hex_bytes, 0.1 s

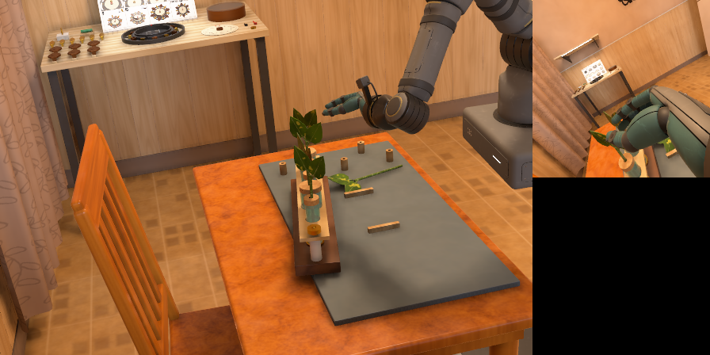R 69 564 1462, -90 28 34, 36 2 93, 11, tips 12 28 104, 18 51 105, 3 51 105. Base. Camera 845, -5 43 90, 99 11 0

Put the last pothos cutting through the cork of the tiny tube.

7AB88482081E7137DCD68800800800800800800800800800800800800
